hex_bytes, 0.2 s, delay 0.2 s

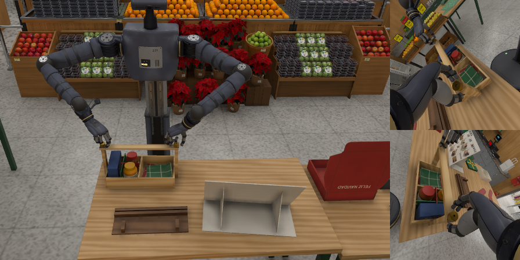R -436 1011 1373, -1 100 0, 86 1 -50, 40, tips 14 19 124, 24 74 125, 6 74 125, -10 40 66, -22 39 59. L -69 1010 1382, 1 100 0, 99 -1 -11, 40, tips 15 -19 124, 24 -74 126, 6 -74 125, -10 -40 66, -22 -39 59. Base. Camera 1231, 1 56 83, 100 -2 0

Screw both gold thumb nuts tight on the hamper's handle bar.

7FE8067FE7F480F58493C8008008008008008008008008008008008008008008008017FF8087F6801597957800800800800800800800800800800800800800800800800800800
